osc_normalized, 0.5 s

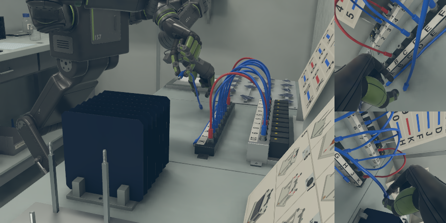R 603 -253 197, 17 -53 -83, 95 31 -1, 0, tips 15 36 124, 16 57 126, 7 45 63, -10 43 56, -22 42 51. L 512 27 64, -10 28 -96, -95 -31 0, 8, tips 14 -30 124, 15 -63 125, 7 -43 74, -10 -41 66, -21 -40 59. Base. Camera 1102 -1060 391, -53 79 -31, 83 56 2

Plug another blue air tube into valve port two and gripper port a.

[0.000, 0.000, 0.000, 0.000, 0.000, 0.000, 1.00, 0.000, 0.000, 0.000, 0.000, 0.000, 0.000, 0.000, 0.000, 0.000, 0.000, 0.000, 0.000, 0.000, 0.000, 0.000, -0.003, -0.019, -0.233, -0.009, -0.003, 0.018, 0.82, 0.000, 0.000, 0.000, 0.000, 0.000, 0.000, 0.000, 0.000, 0.000, 0.000, 0.000, 0.000, 0.000, 0.000, 0.000, 0.000, 0.000, 0.000]
